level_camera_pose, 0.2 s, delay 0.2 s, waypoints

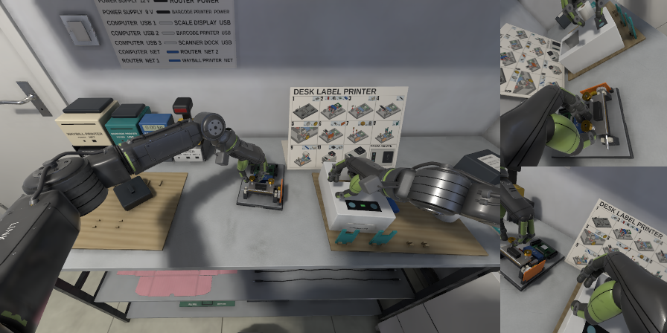R 229 410 356, -26 94 23, -8 -26 96, 29, tips 15 25 125, 23 69 125, 6 69 125, -10 40 66, -22 39 59. L 6 469 443, 2 100 0, -98 2 -21, 18, tips 18 -29 125, 24 -61 125, 6 -64 125, -9 -41 57, -22 -40 52. Base. Head 0 43. Camera 1382, 0 69 72, 100 0 0
R557603339474594523492474596029t500500500i500500500m500500500r500500500l500500500 L502617361502600500402502479018t500500500i500500500m500500500r500500500l500500500 B500500500 E500500

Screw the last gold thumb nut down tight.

Rm500499500r500500499 L502617361502600501415502448024t498502500i500495500m500498500r499501506l501502504 B500499500 E500502
